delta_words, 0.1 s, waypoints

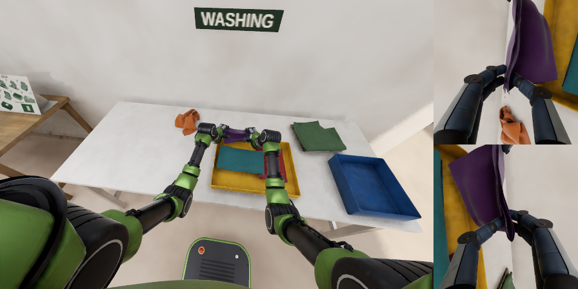R 192 685 626, -25 38 89, 6 -91 41, 0, tips 0 -9 144, 12 9 146, -12 9 146. L 57 684 652, 49 37 79, -5 91 -40, 1, tips 0 11 147, 12 -6 148, -12 -8 149. Base. Head 8 52. Camera 861, 0 79 61, 100 0 0

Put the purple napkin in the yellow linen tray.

R left 3 down 15 near 24 tipaway 2 close 1t500508497i500492497m500492497 L left 3 down 16 near 23 tipaway 2 close 1t500482491i500515493m500515493 B500500500 E502500
